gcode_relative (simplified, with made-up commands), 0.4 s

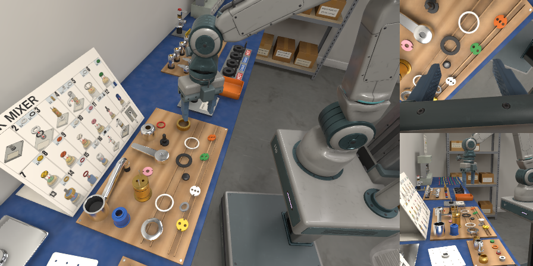R 470 -39 197, 0 0 -100, -89 -46 0, 71. Camera 499 431 641, -6 -66 -75, -100 -1 9

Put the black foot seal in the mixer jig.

G91 G1 X16.8 Y21.0 Z-52.1 A-0.1 B0.4 C-15.4 S71.0
